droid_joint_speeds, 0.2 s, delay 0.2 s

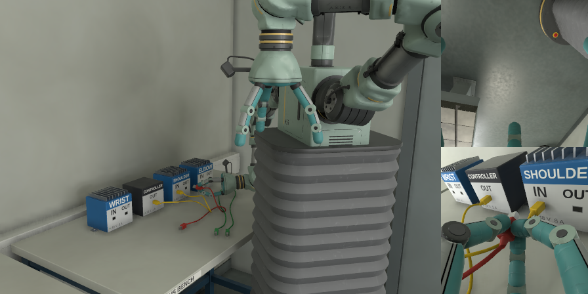R joints -6 72 -78 90 64 97 88, 299 -517 81, 99 -7 -8, -11 -69 -71, 4, tips 0 -14 146, 4 2 143, -8 9 145. L joints 8 121 9 119 -90 109 -95, 299 412 484, 0 0 -100, 0 -100 0, 142, tips 0 82 147, 71 -41 147, -71 -41 147. Torso joints 488. Base. Camera 537 1131 627, -19 -96 -22, -98 19 1

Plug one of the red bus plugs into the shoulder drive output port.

[0.13, -0.08, 0.01, -0.13, 0.51, -0.21, 0.69, 0.97, 0.000, 0.000, 0.000, 0.000, 0.000, 0.000, 0.000, 0.000, 0.000, 0.00, 0.00, 0.00, 0.00, 0.00, 0.00, 0.00, 0.00, 0.000, 0.000, 0.000, 0.000, 0.000, 0.000, 0.000, 0.000, 0.000, 0.000, 0.000, 0.000, 0.00]
